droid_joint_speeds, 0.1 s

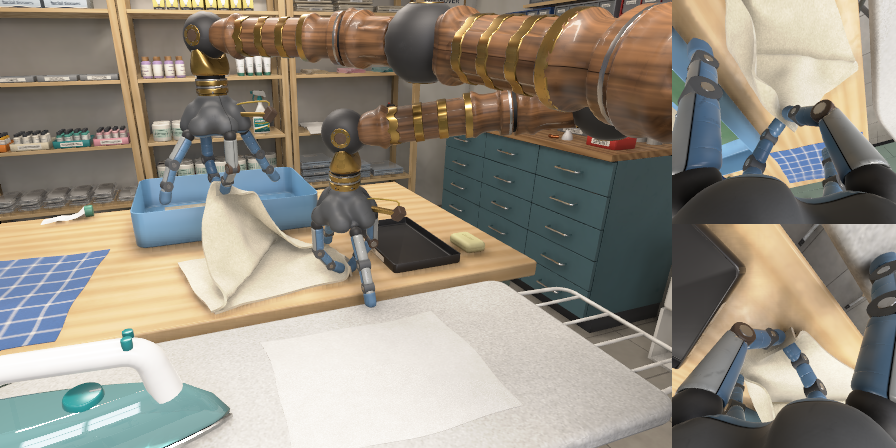R joints -31 86 -100 29 89 -80 -29, 726 343 18, 12 -4 -99, 0 100 -4, 2, tips 0 -11 175, 133 0 167, 0 11 173, -122 0 174. L joints 1 96 92 45 -96 -92 -27, 846 565 181, 0 0 -100, -94 -34 0, 1, tips 0 10 175, 123 0 175, -3 -11 175, -116 0 177. Torso joints 300. Camera -67 622 424, 89 -29 -35, -32 -95 -2

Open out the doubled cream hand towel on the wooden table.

[0.17, 0.05, -0.05, 0.39, -0.06, 0.06, 0.15, 1.00, 0.000, 0.012, -0.001, 0.000, 0.000, 0.000, 0.000, -0.021, -0.012, 0.000, 0.000, 0.000, 0.01, 0.01, -0.01, 0.00, 0.00, -0.01, -0.02, 1.00, 0.000, 0.000, 0.000, 0.000, 0.000, 0.000, 0.000, 0.000, 0.000, 0.000, 0.000, 0.000, 0.000]
